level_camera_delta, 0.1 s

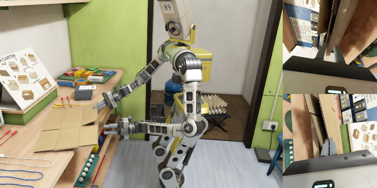R -268 623 1284, -82 34 -46, -36 -93 -4, 3. L -182 669 1107, -99 1 -13, 1 100 -1, 28. Base. Camera 675, 1 38 92, 100 -1 0

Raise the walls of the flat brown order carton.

R500503500501501496497 L494501518500500500500 B500500500
